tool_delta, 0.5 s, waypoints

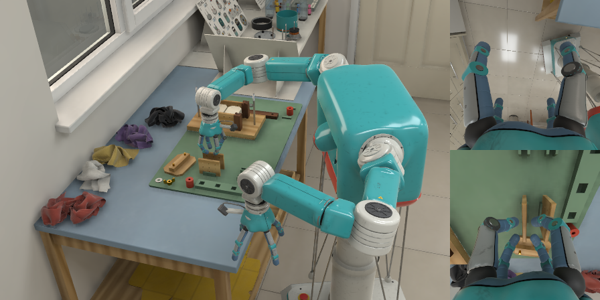R -111 1130 1649, 0 100 0, -90 0 -44, 32, tips 0 -23 123, 23 0 123, 0 22 123, -22 0 123. L 28 1007 1024, 0 100 0, -54 0 84, 126, tips 0 73 123, 73 0 123, 0 -73 123, -73 0 123. Base. Camera 1224, -3 57 82, 100 6 0

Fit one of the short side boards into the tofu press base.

R499500517t500500500i500500500m500500500r500500500 L500500500 B500500500
